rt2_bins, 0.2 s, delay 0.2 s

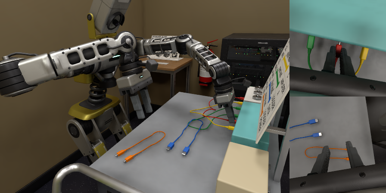R 413 -262 1028, 29 0 -96, 0 -100 0, 36. L 625 68 900, 34 0 -94, 1 -100 0, 11. Base. Camera 701 -727 1292, -49 79 -37, 86 51 -3

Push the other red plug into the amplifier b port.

0 128 128 128 128 128 128 171 129 128 128 128 128 128 255 128 128 128
